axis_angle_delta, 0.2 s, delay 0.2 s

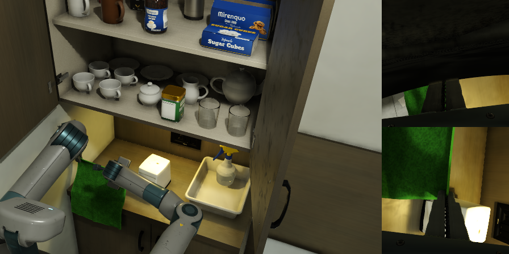R 754 117 150, 68 20 -71, 73 -8 68, 3. L 768 365 146, 34 19 -92, 94 -3 34, 3. Camera -364 -516 1313, 78 24 -57, 34 -94 7

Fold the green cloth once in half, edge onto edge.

right position: 6.9 -0.1 0.0; rotation: -0.58 -0.77 -0.27 2.9; gripper: 0.4
left position: 6.7 -0.1 0.1; rotation: 0.11 -0.99 -0.10 8.0; gripper: 0.4
